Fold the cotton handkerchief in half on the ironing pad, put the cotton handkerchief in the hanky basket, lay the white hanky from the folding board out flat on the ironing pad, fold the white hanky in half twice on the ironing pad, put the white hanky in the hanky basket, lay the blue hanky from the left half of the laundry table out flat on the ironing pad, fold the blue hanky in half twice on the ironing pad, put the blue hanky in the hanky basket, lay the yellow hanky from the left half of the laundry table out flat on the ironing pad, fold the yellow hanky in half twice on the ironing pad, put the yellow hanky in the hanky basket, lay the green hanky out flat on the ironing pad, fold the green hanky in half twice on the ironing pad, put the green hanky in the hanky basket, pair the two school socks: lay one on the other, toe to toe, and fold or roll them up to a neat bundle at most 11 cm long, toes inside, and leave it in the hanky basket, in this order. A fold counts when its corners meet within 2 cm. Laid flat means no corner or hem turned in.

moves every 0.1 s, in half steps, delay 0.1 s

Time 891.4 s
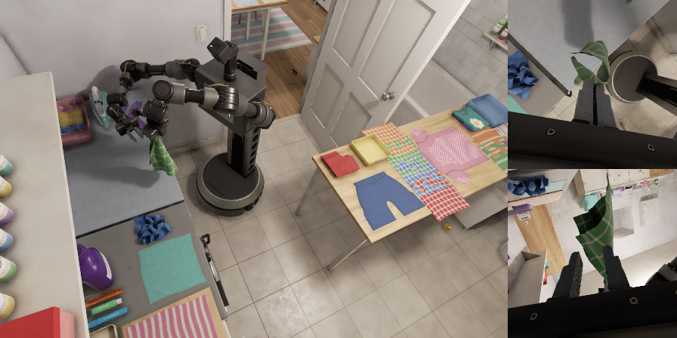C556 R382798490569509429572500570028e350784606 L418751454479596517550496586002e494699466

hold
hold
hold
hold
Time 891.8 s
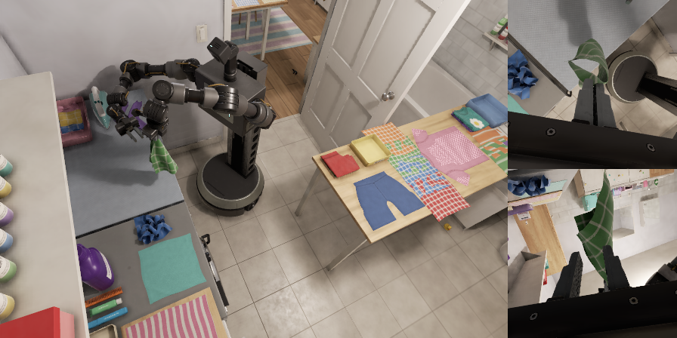C556 R382798490569509429572500570028e350784606 L418751454479596517550496586002e494699466

hold
hold
hold
hold
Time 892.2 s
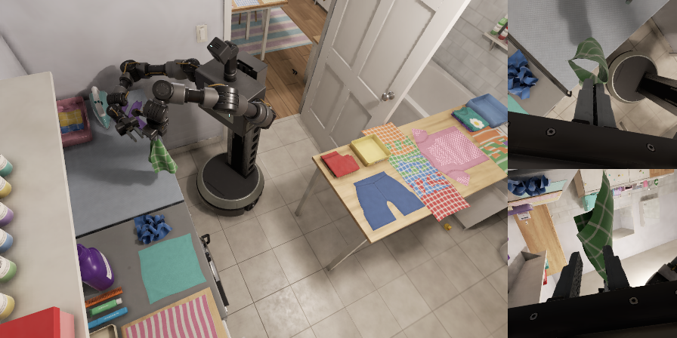C556 R382798490569509429572500570028e350784606 L418751454479596517550496586002e494699466

hold
hold
hold
hold
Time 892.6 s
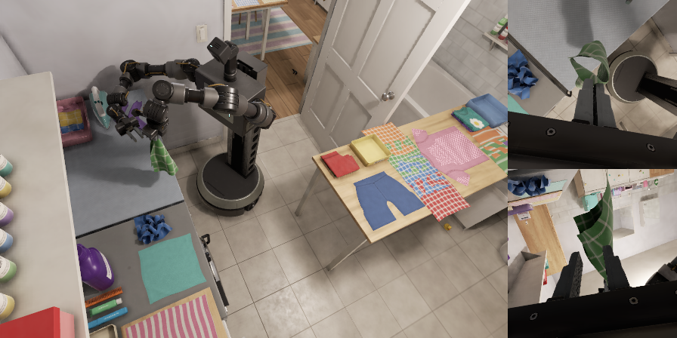C556 R382798490569509429572500570028e350784606 L418751454479596517550496586002e494699466

hold
hold
hold
hold
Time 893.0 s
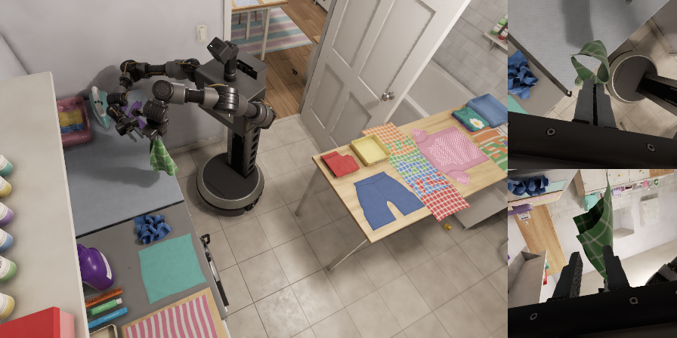C556 R382798490569509429572500570028e350784606 L418751454479596517550496586002e494699466

hold
hold
hold
hold
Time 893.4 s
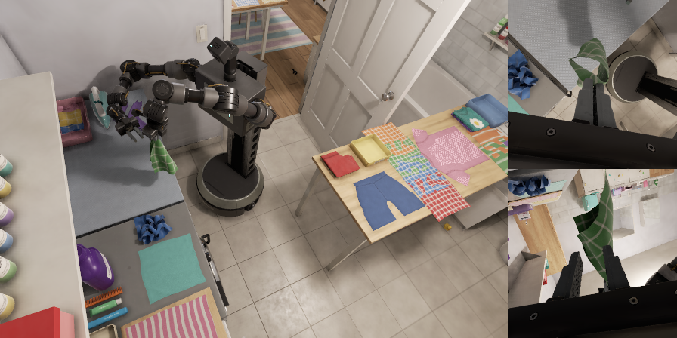C556 R382798490569509429572500570028e350784606 L418751454479596517550496586002e494699466

hold
hold
hold
hold
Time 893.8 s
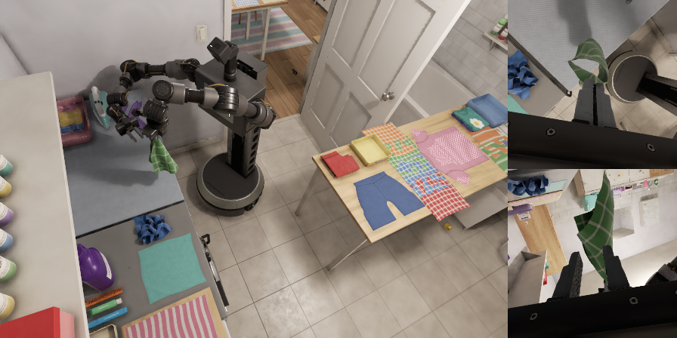C556 R382798490569509429572500570028e350784606 L418751454479596517550496586002e494699466

hold
hold
hold
hold
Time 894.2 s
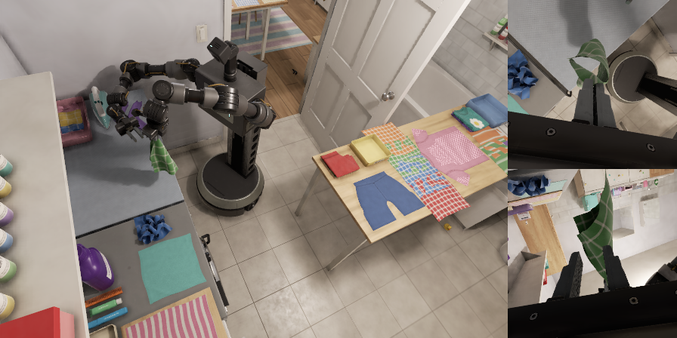C556 R382798490569509429572500570028e350784606 L418751454479596517550496586002e494699466

hold
hold
hold
hold
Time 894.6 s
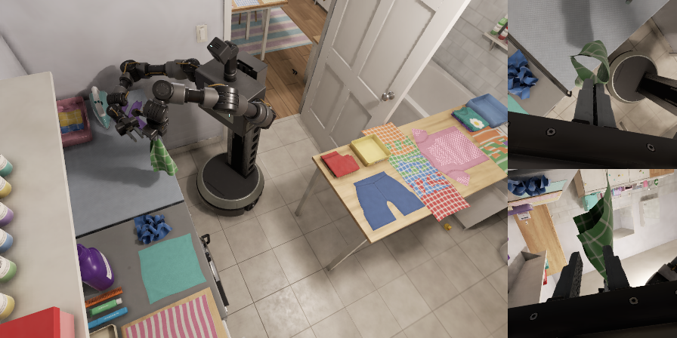C556 R382798490569509429572500570028e350784606 L418751454479596517550496586002e494699466

hold
hold
hold
hold
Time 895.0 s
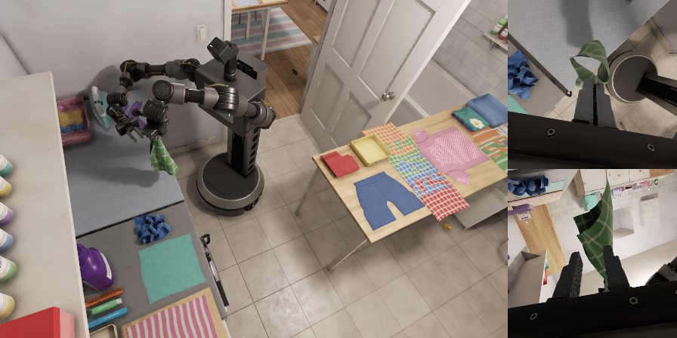C556 R382798490569509429572500570028e350784606 L418751454479596517550496586002e494699466

hold
hold
hold
hold
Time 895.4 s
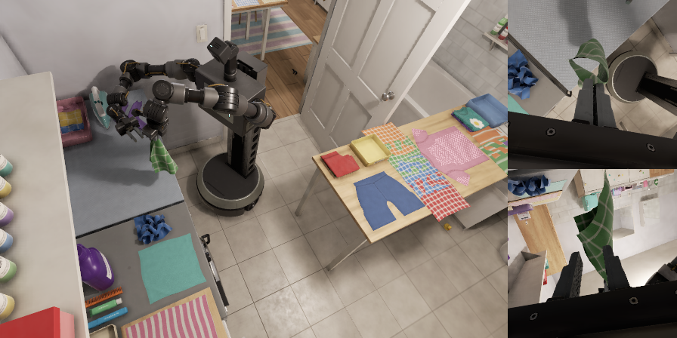C556 R382798490569509429572500570028e350784606 L418751454479596517550496586002e494699466

hold
hold
hold
L501500499497508500500
L501500499496514501500
